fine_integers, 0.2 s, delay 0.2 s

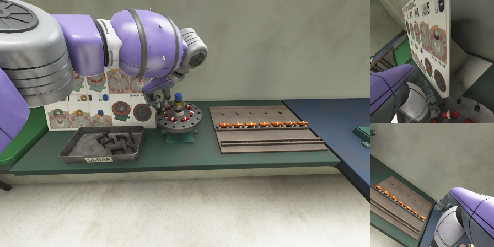R 391 -431 315, 0 0 -100, 100 0 0, 72, tips 15 -12 123, 15 106 124, 6 43 74, -10 40 66. L 617 68 99, 0 0 -100, -22 -97 0, 0, tips 15 -36 124, 17 -57 126, 7 -44 71, -10 -41 63. Base. Head -3 41. Camera 202 -4 385, 75 -3 -66, -4 -100 0
39086,-43091,31531,22206,22203,-8,7174,1511,-1228,12299,1538,10554,12377,596,4338,7403,-1013,3986,6623,61716,6794,9931,-31182,3540,58,0,1513,-3645,12400,1706,-5711,12567,657,-4357,7078,-983,-4053,6262,0,0,0,-440,7159

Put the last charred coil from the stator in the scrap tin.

39065,-43102,31541,22205,22204,-9,7162,1493,-1193,12310,1562,10563,12422,597,4337,7392,-1011,3987,6614,61782,6992,12239,-31182,3557,7,54,1996,-6750,10902,2229,-2739,10964,659,-4364,6570,-983,-4057,5857,15,2,0,-447,7163
